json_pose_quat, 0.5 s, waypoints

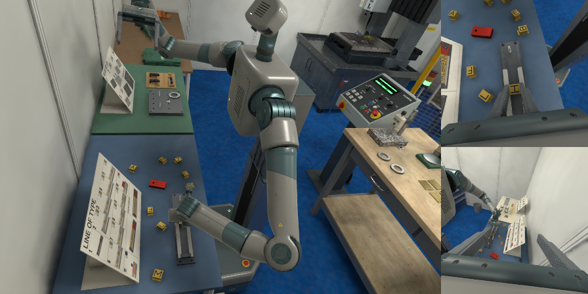R 506 -193 1470, 8 87 -48, 99 -3 11, 128. L 358 245 885, -2 -44 -90, -100 5 0, 29. Camera 512 930 1910, -27 -72 -64, -96 24 14
{"right": {"position": [0.506, -0.193, 1.470], "rotation": [0.318, -0.599, -0.619, -0.397], "gripper": 0.128}, "left": {"position": [0.358, 0.245, 0.885], "rotation": [0.165, 0.671, -0.705, 0.157], "gripper": 0.029}}

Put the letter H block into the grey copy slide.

{"right": {"rotation": [0.317, -0.599, -0.619, -0.397]}, "left": {"position": [0.365, 0.360, 0.885], "rotation": [0.162, 0.671, -0.706, 0.156], "gripper": 0.018}}
